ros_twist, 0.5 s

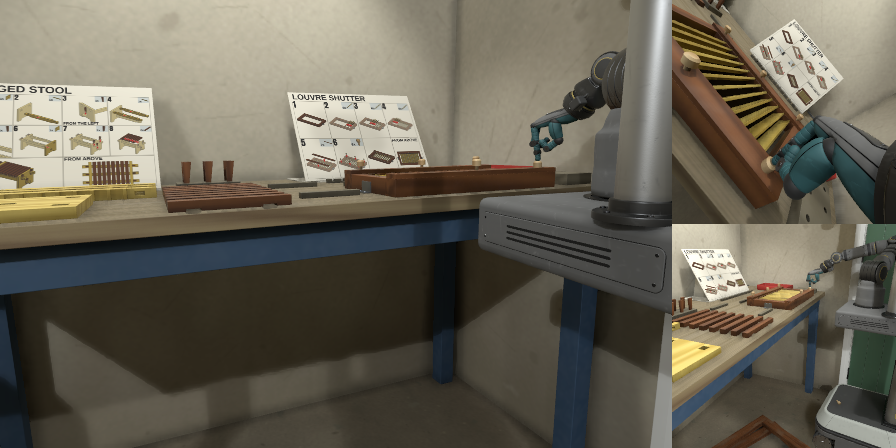R 428 -147 868, 20 5 -98, 95 23 20, 0, tips 18 37 67, 15 39 104, 5 37 62. Base. Camera -389 582 893, 94 -29 -17, -30 -95 -2

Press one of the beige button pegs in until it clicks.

twist: {linear: {x: 0.000, y: -0.001, z: -0.009}, angular: {x: 0.00, y: 0.00, z: 0.00}}
gripper: {position: 0.000}
thumb: {thumb_x: 0.000, thumb_y: 0.000, thumb_z: 0.000}
index: {index_x: -0.002, index_y: 0.004, index_z: 0.000}
middle: {middle_x: 0.000, middle_y: 0.000, middle_z: 0.000}
cmd_vel: {linear: {x: 0.000, y: 0.000}, angular: {z: 0.000}}
